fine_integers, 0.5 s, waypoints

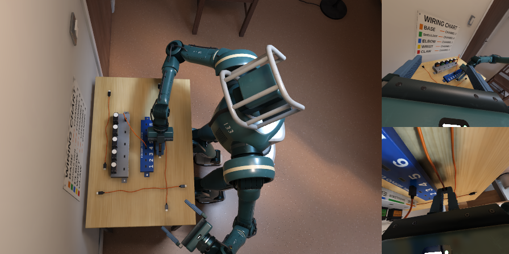R 348 37 38, 0 62 -79, -100 0 1, 12. L 309 349 305, 71 -70 -12, -69 -72 10, 110. Base. Camera 423 465 1505, -14 -35 -93, -99 5 13
34807,3680,3824,-18361,18462,6393,1181,30872,34878,30514,18898,-6625,16055,11000,0,0,0

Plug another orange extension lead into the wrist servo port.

35039,-1287,17659,-23573,15322,1760,0,30868,34891,30534,18898,-6626,16055,11000,-10,-7,0
